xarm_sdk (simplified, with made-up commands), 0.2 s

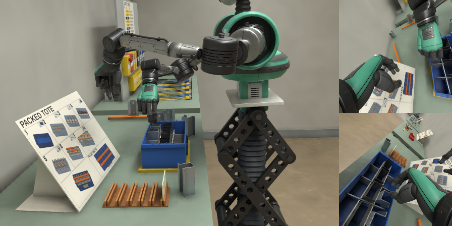R 366 141 143, -1 2 -100, 3 100 2, 12, tips 15 33 124, 23 60 125, 6 60 125, -10 41 64, -22 39 59. L 484 265 264, 1 0 -100, -51 86 -1, 24, tips 15 -27 124, 24 -67 125, 6 -66 125, -10 -40 66, -22 -39 59. Base. Camera 215 1448 507, 7 -97 -25, -100 -6 -4
right.set_servo_cartesian([365.8, 140.5, 143.5, 178.9, -0.8, 178.1])
right.set_gripper_position(103)
right.move_thumb(15.3, 33.3, 123.9)
right.move_index(23.4, 60.2, 125.2)
right.move_middle(6.0, 59.6, 124.7)
right.move_ring(-9.7, 40.9, 63.5)
right.move_little(-21.5, 39.5, 58.8)
left.set_servo_cartesian([484.1, 265.1, 263.7, -179.7, 0.2, -149.6])
left.set_gripper_position(213)
left.move_thumb(15.2, -27.3, 124.1)
left.move_index(23.9, -66.6, 125.2)
left.move_middle(6.4, -66.1, 125.3)
left.move_ring(-10.1, -40.1, 65.6)
left.move_little(-21.8, -39.5, 59.5)
base.move(0.0, 0.0, 0.0)

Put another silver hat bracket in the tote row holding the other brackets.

right.set_servo_cartesian([365.8, 140.6, 147.8, 178.9, -0.9, 178.2])
right.set_gripper_position(107)
right.move_thumb(15.4, 33.4, 123.9)
right.move_index(23.3, 60.6, 125.2)
right.move_middle(6.2, 59.3, 124.7)
right.move_ring(-9.7, 41.0, 65.1)
right.move_little(-21.2, 39.5, 58.5)
left.set_servo_cartesian([484.3, 265.1, 263.6, -179.7, 0.2, -149.6])
left.move_thumb(15.2, -27.0, 124.1)
left.move_index(23.8, -66.6, 125.2)
left.move_middle(6.3, -66.2, 125.3)
left.move_ring(-10.1, -40.0, 64.9)
left.move_little(-20.7, -38.8, 59.7)
